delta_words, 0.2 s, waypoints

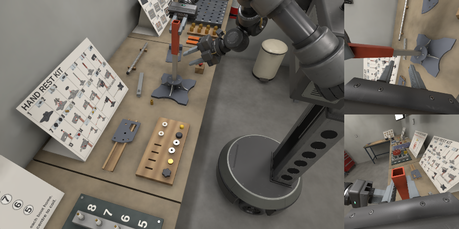R 19 452 811, -31 35 -89, -94 0 33, 27. L 77 555 771, -77 57 27, 54 82 -19, 40. Base. Camera 771, 1 77 64, 100 -1 0

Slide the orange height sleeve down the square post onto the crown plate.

R down 22 cw 1 close 15 L right 0 B500500500
